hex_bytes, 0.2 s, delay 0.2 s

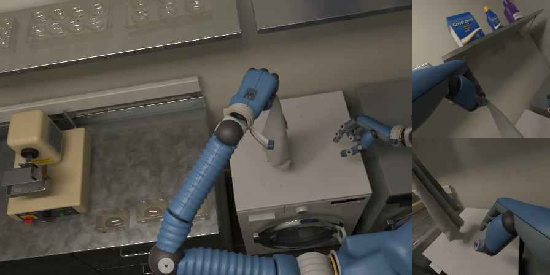R 326 1633 838, -68 71 -18, -26 0 97, 21, tips 26 42 198, 29 108 200, 9 70 119, -18 65 106. L 48 1237 859, 24 82 52, -35 57 -74, 0, tips 26 -60 199, 31 -84 201, 11 -72 101, -18 -69 90. Camera 1847, -13 86 49, 99 14 0

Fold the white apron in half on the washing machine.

800800800800800800DCB8008008008127FD8018008008008008008007FF800800800800800FF8800800800800800800800800800800800800
